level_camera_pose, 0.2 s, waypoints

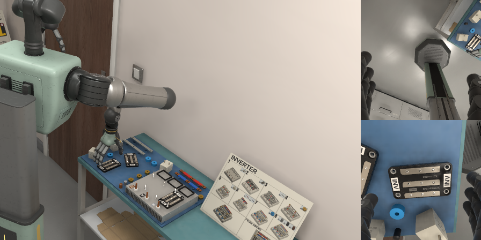R -193 1172 1635, 0 100 -1, -71 -1 -71, 123, tips 0 -71 145, 23 69 147, 0 69 147, -23 69 147. L -525 692 1795, 0 100 0, 94 0 -33, 126, tips 0 76 145, 23 -74 147, 0 -74 147, -23 -74 147. Base. Camera 1239, 7 49 87, 99 -14 0
R452793659500600499429499429123t500500500i500500500m500500500r500500500 L369673699500600500594500467126t500500500i500500500m500500500r500500500 B500500500

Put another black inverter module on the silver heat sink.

R452796658500600499429499429123
